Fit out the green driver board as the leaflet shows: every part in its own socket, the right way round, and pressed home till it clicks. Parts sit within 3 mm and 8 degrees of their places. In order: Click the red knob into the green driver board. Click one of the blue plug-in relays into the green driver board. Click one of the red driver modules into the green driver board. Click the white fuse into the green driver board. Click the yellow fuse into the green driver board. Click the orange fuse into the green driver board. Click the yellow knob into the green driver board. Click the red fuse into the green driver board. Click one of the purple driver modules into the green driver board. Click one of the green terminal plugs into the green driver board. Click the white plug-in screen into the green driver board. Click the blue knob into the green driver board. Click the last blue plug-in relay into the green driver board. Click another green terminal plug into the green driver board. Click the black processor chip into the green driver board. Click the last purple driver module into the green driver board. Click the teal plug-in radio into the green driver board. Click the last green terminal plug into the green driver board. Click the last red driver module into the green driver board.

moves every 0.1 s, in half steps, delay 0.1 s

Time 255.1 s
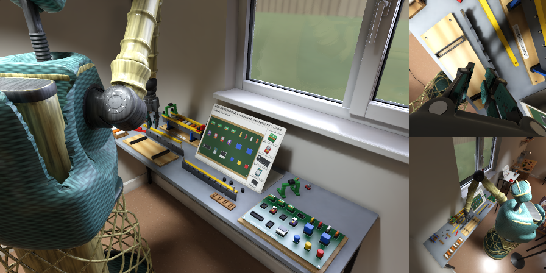C528 R426661593501600501600499495026e449492550

R501500498 B500500548
B500500539
B500500531
B500500523
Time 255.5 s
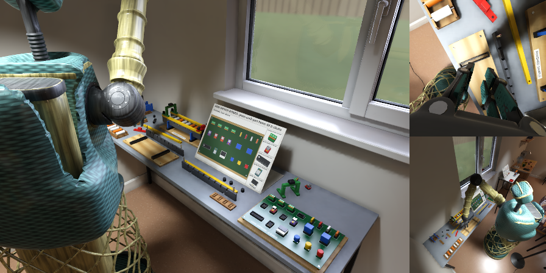C528 R406661599501600501600499509026e434492560

R503498500 B500500514
hold
hold
hold
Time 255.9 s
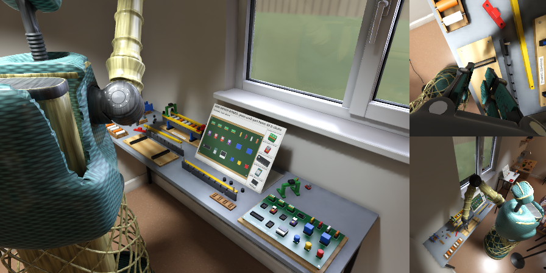C528 R401661600500600501599499513026e429492562

hold
R500500503
R504500522500502500500
R510500547500504500500
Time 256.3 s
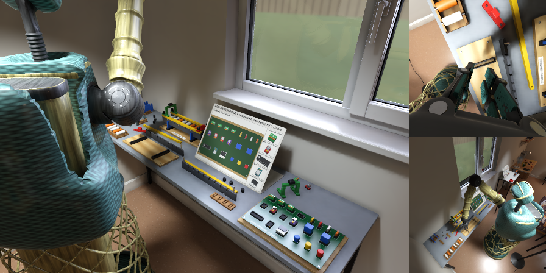C528 R401661600500600501599500512026e429492562

R516502573500506500500
R518504595500508500500
R521502604500508500500
R522502605500510500500e542544533
